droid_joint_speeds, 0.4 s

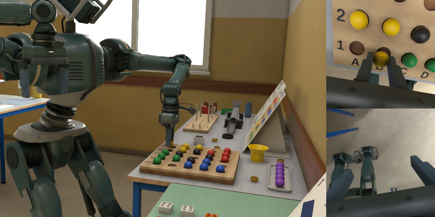R joints -7 111 31 132 -59 93 -131, 289 -300 302, 0 0 -100, 0 -100 0, 110. L joints 86 64 -108 129 -106 75 -93, 332 242 60, 0 0 -100, 34 -94 0, 27. Torso joints 355. Base. Camera 1101 -888 431, -57 80 -17, 81 59 4

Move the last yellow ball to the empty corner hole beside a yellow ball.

[0.00, 0.00, 0.00, 0.00, 0.00, 0.00, 0.00, 0.00, -0.07, 0.38, -0.06, 0.04, -0.10, -0.09, -0.31, 1.00, 0.000, 0.000, 0.000, 0.000]
